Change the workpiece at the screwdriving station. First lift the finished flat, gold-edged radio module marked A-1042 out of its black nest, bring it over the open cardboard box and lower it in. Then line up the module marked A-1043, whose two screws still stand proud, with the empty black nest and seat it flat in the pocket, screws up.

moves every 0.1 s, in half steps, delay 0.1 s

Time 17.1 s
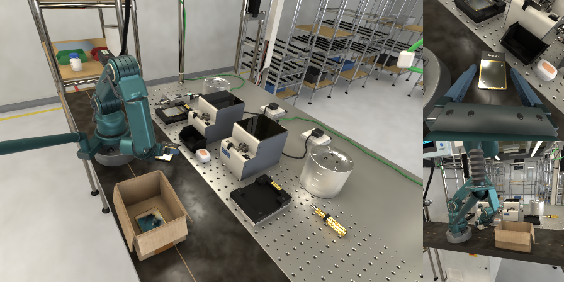C536 R471642418524563573596492475080

hold
R500500500499500501460
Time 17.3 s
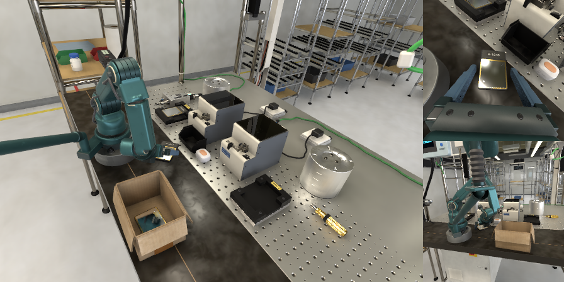C536 R472642418525563573596492475080

R500500500499500501460
R500500500500500500460
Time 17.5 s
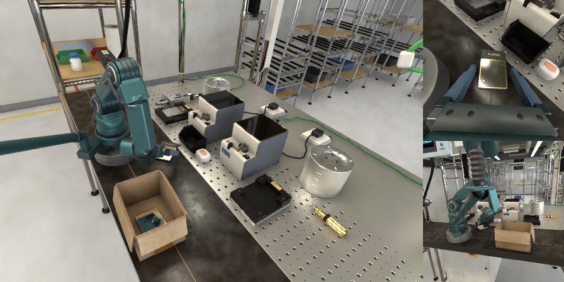C536 R472642418524564573596492474066

R500500500500500500490
R500498500500500500490
R500492500500500500490
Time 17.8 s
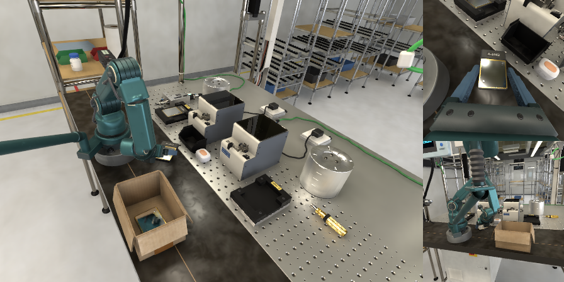C536 R472642418524564573596492474066

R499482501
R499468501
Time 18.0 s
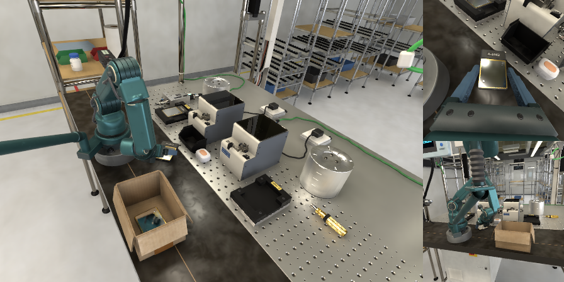C536 R472642418524564573596492474066

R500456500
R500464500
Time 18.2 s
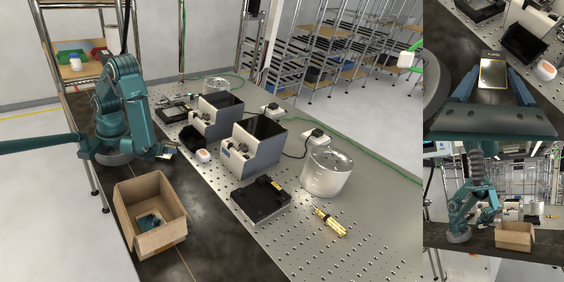C536 R471640418525564573596492474066

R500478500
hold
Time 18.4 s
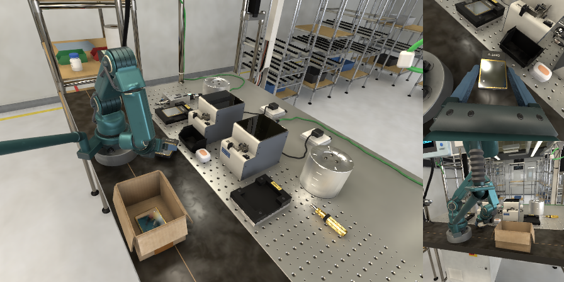C536 R472636418524564573596492474066

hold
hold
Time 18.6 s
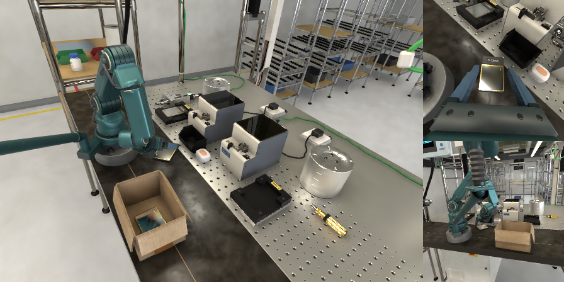C536 R471635418524564573596492474066

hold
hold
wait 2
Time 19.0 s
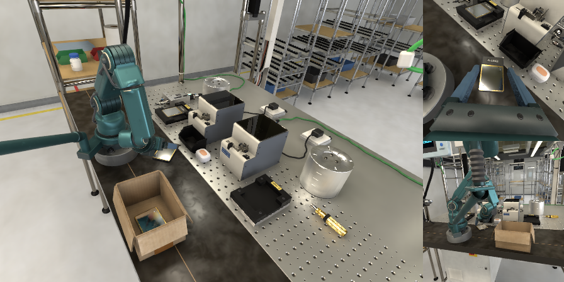C536 R471635418524564573596492474066

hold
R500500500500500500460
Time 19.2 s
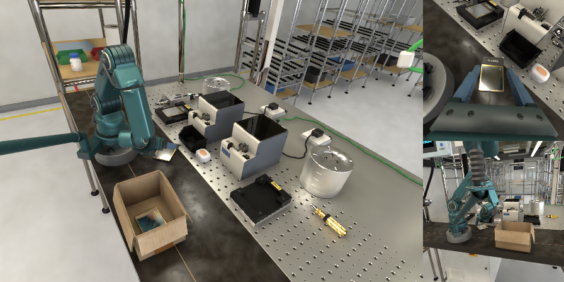C536 R471635418524564573596492474056

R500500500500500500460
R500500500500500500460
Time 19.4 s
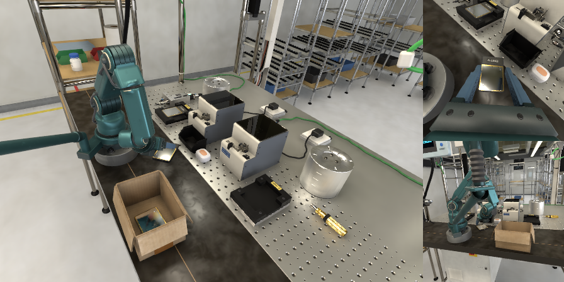C536 R471635418524564573596492474023

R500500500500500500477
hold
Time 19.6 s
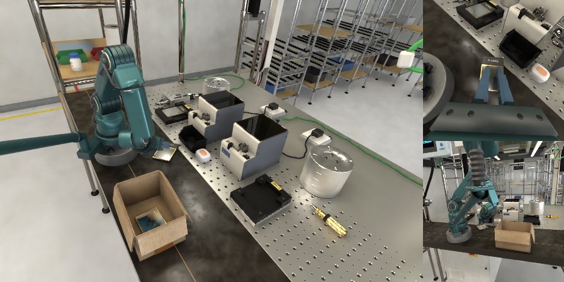C536 R471635418524564573596492474000

R500500500500500500540
R500500500500500500540
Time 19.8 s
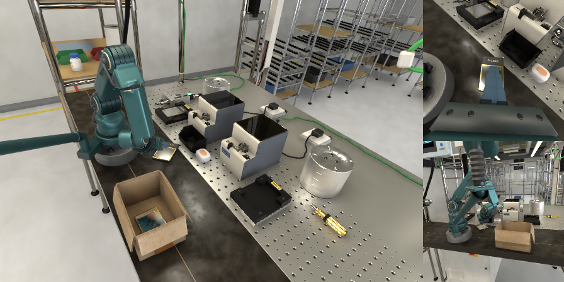C536 R471635418524564573596492474002

R500500500500500500540
R500500500500500500540
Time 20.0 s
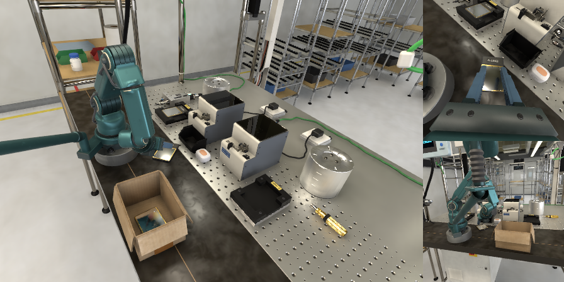C536 R471635418524564573596492474042

R500500500500500500538
hold
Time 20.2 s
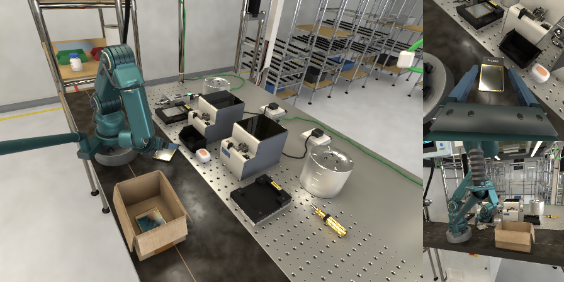C536 R471635418524564573596492474080

hold
R500510500500502500500
R501524499500504500500
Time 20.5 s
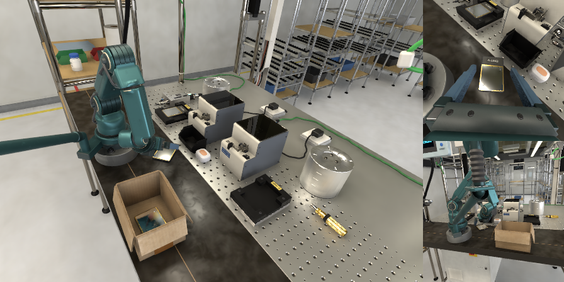C536 R471635418524564573596492474080

R501532499500506500500
R501532499
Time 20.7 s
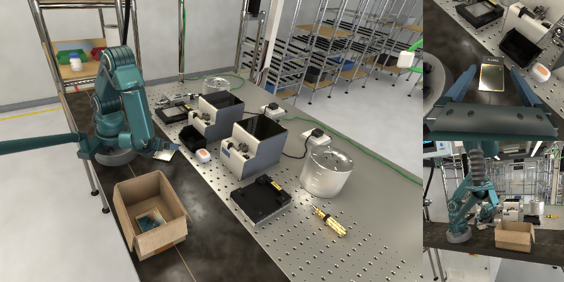C536 R472637418525564573596492473080

R500526497
R500520497
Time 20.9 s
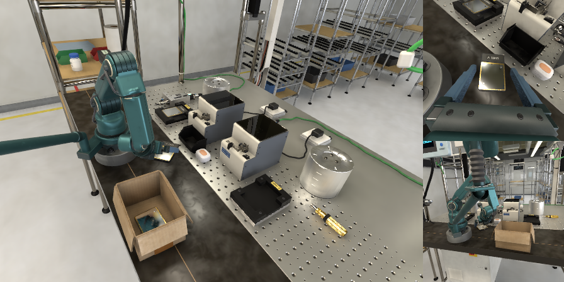C536 R472640418526563573596492472080

hold
R500506500
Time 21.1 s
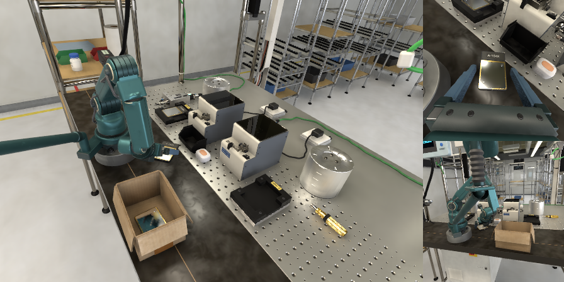C536 R472641417527563573596492472080

hold
R500502500500500500460
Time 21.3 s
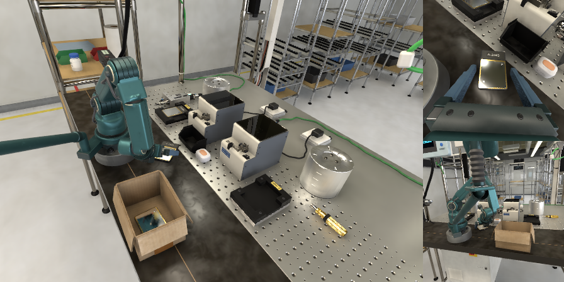C536 R472642417527564572596492472080

R500502500500500500460
R500500500500500500460
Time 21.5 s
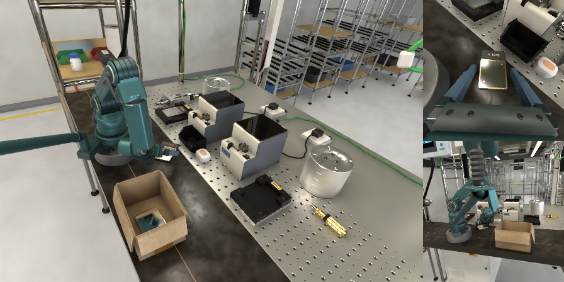C536 R472642417527564573596492472066

R500500500500500500490
R500500500500500500490
R500494500500500500490
R500486500
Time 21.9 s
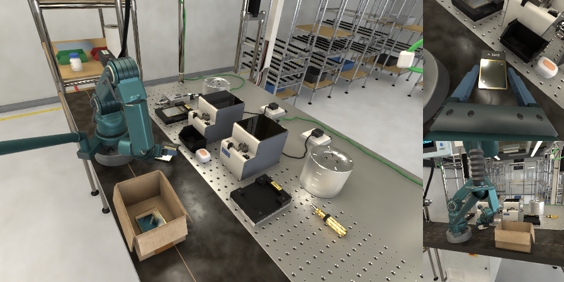C536 R472642417527564573596492472066

R500470500
R500456500
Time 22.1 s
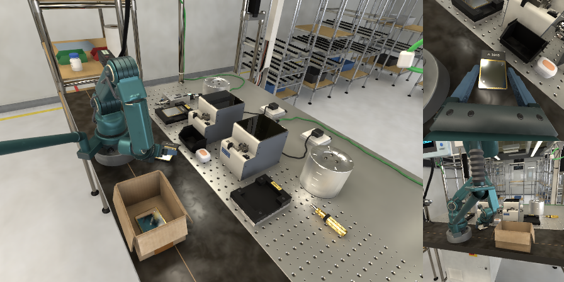C536 R472641417527564572596492472066

R500460500
hold
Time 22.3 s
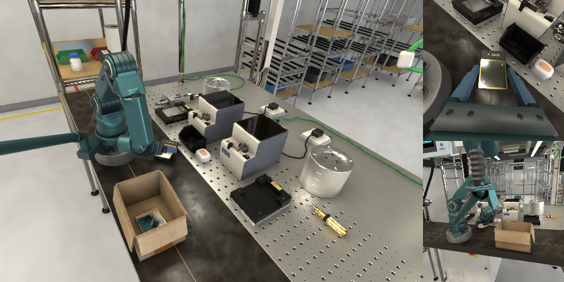C536 R472637417527564572596492472066

hold
hold
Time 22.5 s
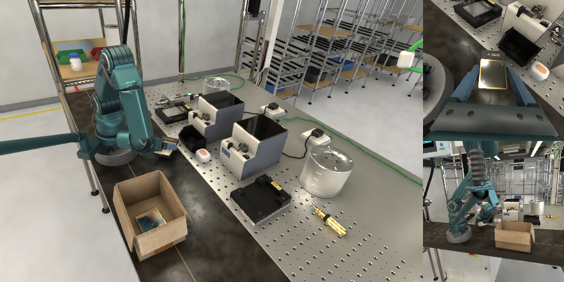C536 R472635417526564572596492472066

R500498500
hold
R503496494499502501500
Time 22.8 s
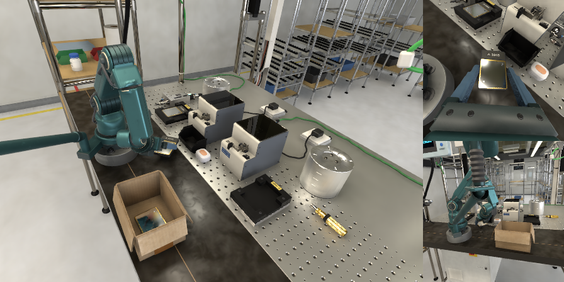C536 R472635417527564572596492472066

R509488476497508503500
R520478448494514503500
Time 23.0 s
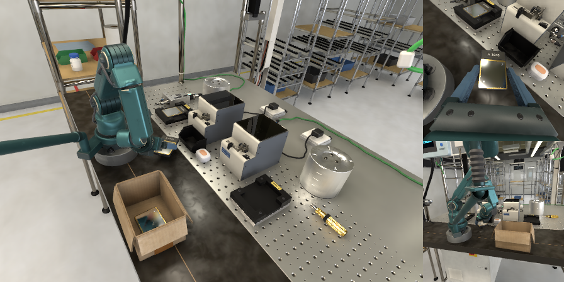C536 R472635416527564572595493471066

R537464420490522505500
R555456401489530506500
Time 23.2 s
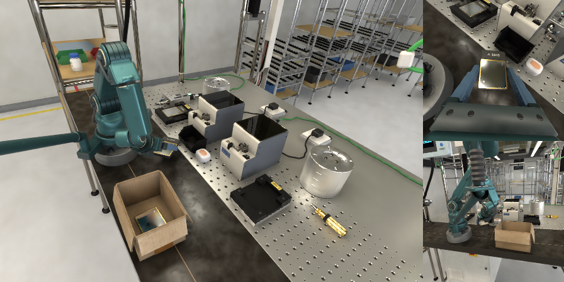C536 R474632411530566569594493466066

R576454396492534506500
R591458399494536503500
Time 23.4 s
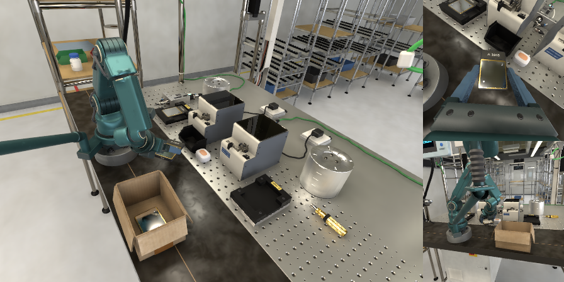C536 R480628402534569564590494458066

R604466403497534500500
R611476404499534499500
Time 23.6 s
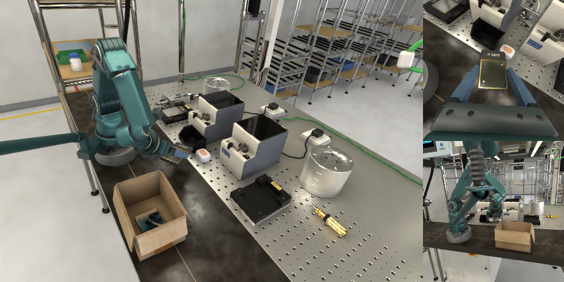C536 R488625394540570559586494449066

R613486402500532497500
R614494404500532497500
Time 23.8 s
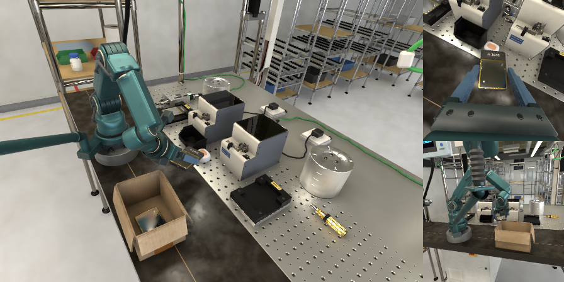C536 R497624386545570556581494442066

R617500404498530496500
R620504409497530494500
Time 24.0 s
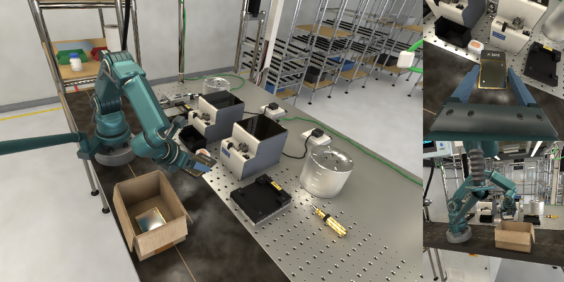C536 R506623378550570552576494435066

R626508417495532493500
R631512433498532493500
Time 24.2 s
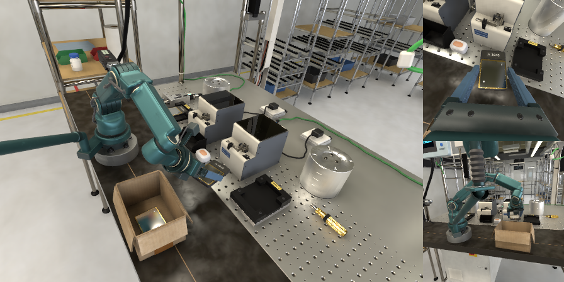C536 R516624371554570547570492429066

R639516456501532490500
R639520475505530488500
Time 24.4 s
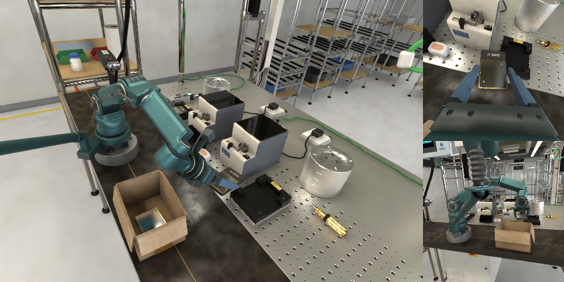C536 R527625367559569542564491424066

R628526490505526488500
R606528496504520490500
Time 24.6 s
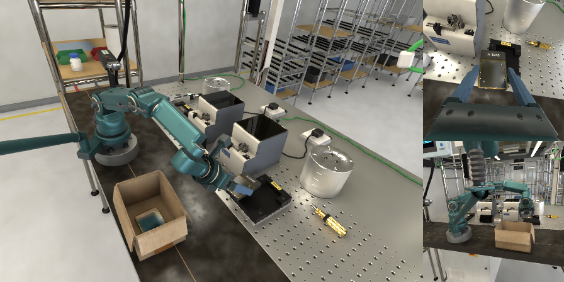C536 R538627365564566538557491419066

R575526501502514491500
R548520500501510493500
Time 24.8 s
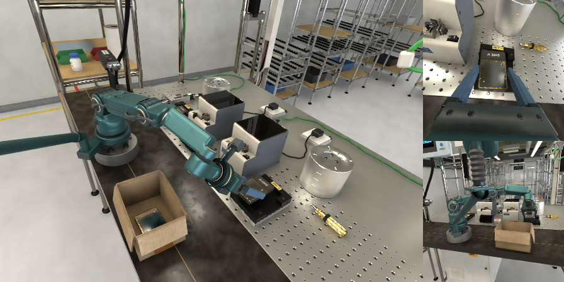C536 R545629365568565536554490416066

hold
R511506499
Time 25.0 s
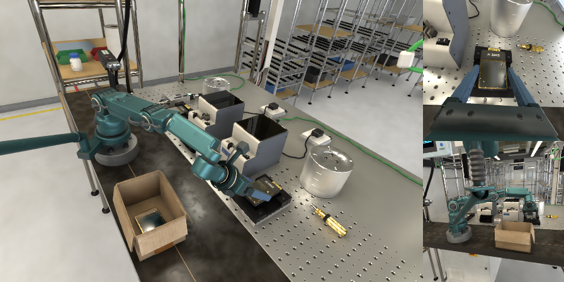C536 R548630365569563534552490415066

hold
hold
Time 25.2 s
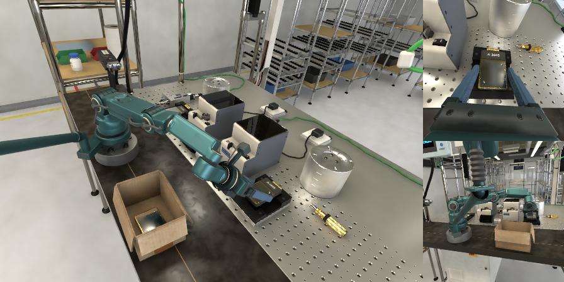C536 R548631365570563534551489415066

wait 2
R500502500
R500506500
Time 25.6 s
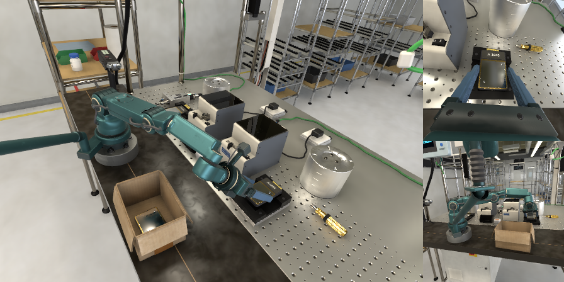C536 R548631365570563534551489415066

R500508500
R500508500
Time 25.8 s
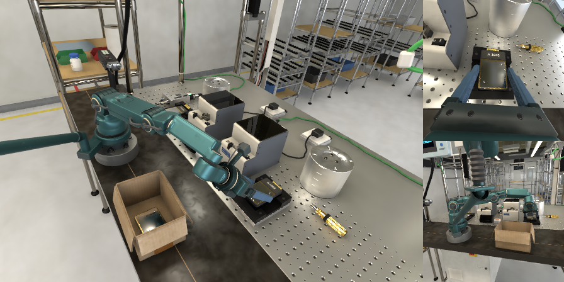C536 R548631365570563534551489415066

R500506500
R500504500
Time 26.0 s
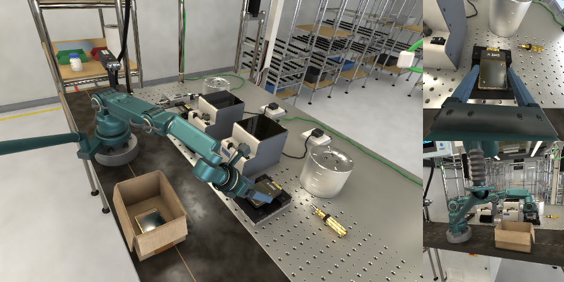C536 R548632365570563534551489415066

R500504500
R500504500
